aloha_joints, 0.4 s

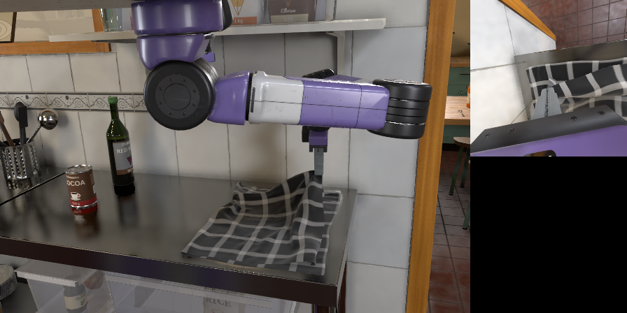R joints 31 83 -93 115 -107 76 -56, 773 233 993, 18 23 -96, -59 -75 -29, 2. Torso joints 479. Camera 56 -740 1416, 41 86 -30, 90 -44 -5
[0.536, 1.444, -1.627, 2.003, -1.870, 1.322, -0.981, 0.02, 0.479]

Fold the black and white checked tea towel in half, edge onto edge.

[0.621, 1.398, -1.698, 2.082, -1.944, 1.305, -0.960, 0.04, 0.478]
